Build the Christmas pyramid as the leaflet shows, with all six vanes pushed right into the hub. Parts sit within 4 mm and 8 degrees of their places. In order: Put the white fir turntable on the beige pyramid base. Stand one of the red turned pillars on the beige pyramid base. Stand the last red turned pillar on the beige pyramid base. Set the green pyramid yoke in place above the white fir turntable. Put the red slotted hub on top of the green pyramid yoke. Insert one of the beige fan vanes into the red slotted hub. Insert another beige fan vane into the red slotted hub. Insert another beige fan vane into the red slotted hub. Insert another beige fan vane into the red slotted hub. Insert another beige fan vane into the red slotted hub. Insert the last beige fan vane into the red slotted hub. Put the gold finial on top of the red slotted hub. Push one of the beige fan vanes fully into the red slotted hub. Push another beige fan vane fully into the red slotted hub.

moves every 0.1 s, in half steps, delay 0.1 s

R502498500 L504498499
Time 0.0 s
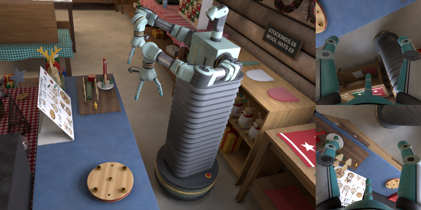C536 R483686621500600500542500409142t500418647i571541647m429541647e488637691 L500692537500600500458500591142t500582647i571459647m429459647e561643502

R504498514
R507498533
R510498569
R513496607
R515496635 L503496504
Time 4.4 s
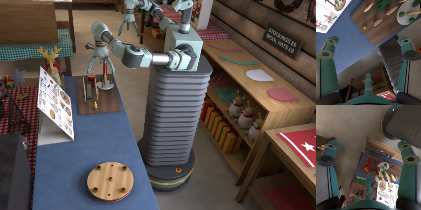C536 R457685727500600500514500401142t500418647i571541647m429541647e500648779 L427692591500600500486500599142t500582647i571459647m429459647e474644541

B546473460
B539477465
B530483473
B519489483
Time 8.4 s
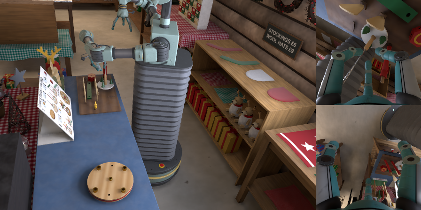C536 R445685752500600500500500400142t500418647i571541647m429541647e495648796 L418728653541590485416544531037t500528646i522487646m478487646e427673600

hold
hold
L505496495
L505494495
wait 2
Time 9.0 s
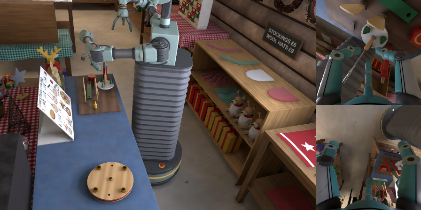C536 R445685752500600500499500400142t500418647i571541647m429541647e495648796 L419728653541590485416544531041t500529647i525486647m475486647e427673599

hold
hold
L512510496
L519524493
L529540492
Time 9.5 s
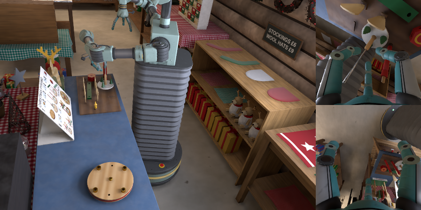C536 R445685752500600500499500400142t500418647i571541647m429541647e495648796 L419728653541590485416544531041t500529647i525486647m475486647e427673599

L531548490
L531550490
L527546490
L521536491
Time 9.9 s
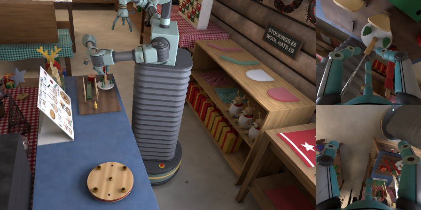C536 R445685752500600500499500400142t500418647i571541647m429541647e495648796 L423735652541590485416544531041t500529647i525486647m475486647e428679596

L515526494
L509516495
hold
hold
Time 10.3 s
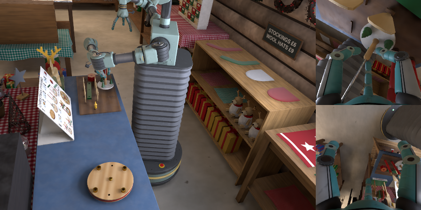C536 R445685752500600500500500400142t500418647i571541647m429541647e495648796 L425740651541590485416544531041t500529647i525486647m475486647e429683595

L504498497
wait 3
Lt500495500i496503500m504503500
hold
Lt500495500i496503500m504503500
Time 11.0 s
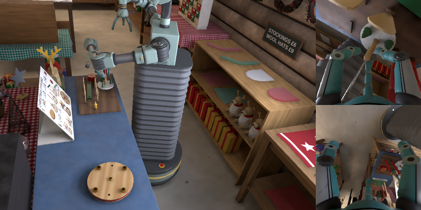C536 R445685752500600500499500400142t500418647i571541647m429541647e495648796 L426740651541590485416544531037t500526647i523487647m477487647e429683595

Lt500495500i495502500m505502500
Lt500495500i495502500m505502500
Lt500495500i495502500m505502500
Lt500495500i495503500m505503500
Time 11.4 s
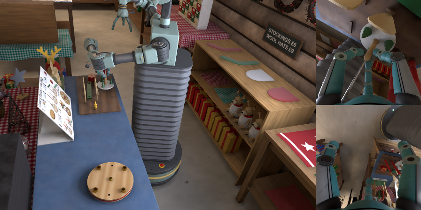C536 R445685752500600500499500400142t500418647i571541647m429541647e495648796 L426740651541590485416544531025t500520647i518489647m482489647e429683595

Lt500495500i496503500m505503500
Lt500495500i495503500m505503500
Lt500495500i495503500m505503500
Lt500499499i498501499m502501499
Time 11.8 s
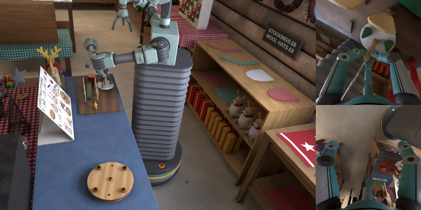C536 R445685752500600500499500400142t500418647i571541647m429541647e495648796 L426740651541590485416544531015t500515647i514492647m487492647e429683595

Lt500492496i489506494m511507494
Lt500486492i481511487m519511487
Lt500481489i476514483m524514483
hold
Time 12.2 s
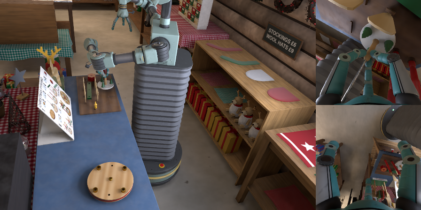C536 R445685752500600500499500400142t500418647i571541647m429541647e495648796 L426740651541590485416544531011t500513646i512493646m488493646e429684595

Li477513484
Lt500483491
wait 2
L502486498
L504474497
L504460497
L504452497
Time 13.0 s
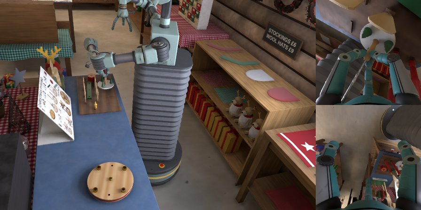C536 R445685752500600500499500400142t500418647i571541647m429541647e495648796 L426739651541590485416544531011t500512646i512493646m488493646e429683595

L502450498e494476503
L502454498
L502466498
R502496498
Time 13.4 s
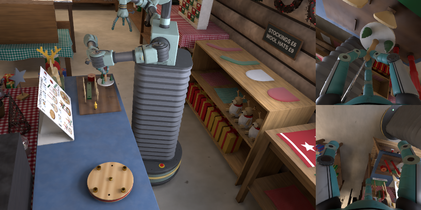C536 R445685752500600500499500400142t500418647i571541647m429541647e495648796 L426732651541590485416544531011t500512646i512493646m488493646e428679594

hold
hold
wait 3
L512486484500502500500t500484491i476512483m524512483
L524476466502504500500
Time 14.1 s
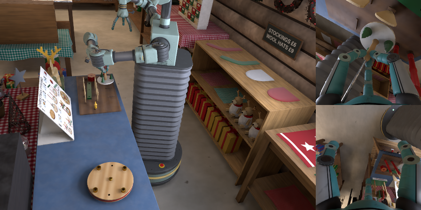C536 R445685752500600500499500400142t500418647i571541647m429541647e495648796 L426730651541590485416544531011t500512646i512493646m488493646e428678594

L543468432502508500500
L561470401502512500500
L574476377500514502500
L581482368500514502500
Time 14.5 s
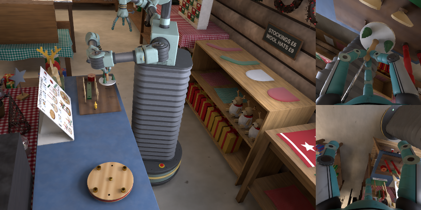C536 R445685752500600500499500400142t500418647i571541647m429541647e495648796 L432726641540590484417544535010t500512646i512493646m488493646e429677585

L584488365500514502500
L584492365500516500500e551502374
L583494366500516500500
L580496364500516500500
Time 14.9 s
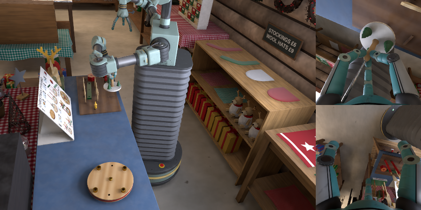C536 R445685752500600500500500400142t500418647i571541647m429541647e495648796 L444725620537591481419542541010t500512645i512493646m488493646e435676565

L578496360500516500500
L573496359500516500500
L569496357500516500500
L565496358500514500500
